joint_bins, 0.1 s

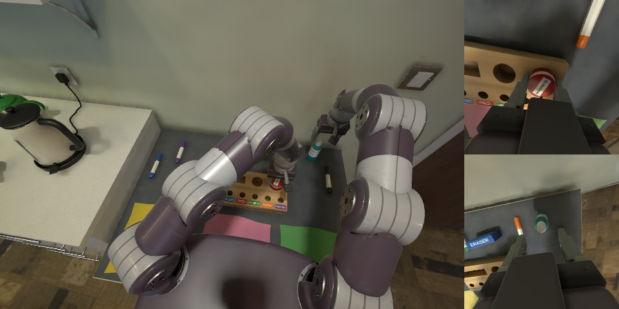R joints 8 48 11 70 2 41 -9, 600 -257 965, 17 0 -98, 1 -100 0, 66. L joints -38 57 6 83 0 33 39, 431 -100 859, 0 0 -100, 1 -100 0, 51. Torso joints 745. Base. Head 10 55. Camera 15 10 1610, 57 10 -82, 17 -99 0

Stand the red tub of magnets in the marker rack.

128 129 129 128 128 127 128 188 128 128 128 128 128 128 128 130 128 128 128 128 128 128
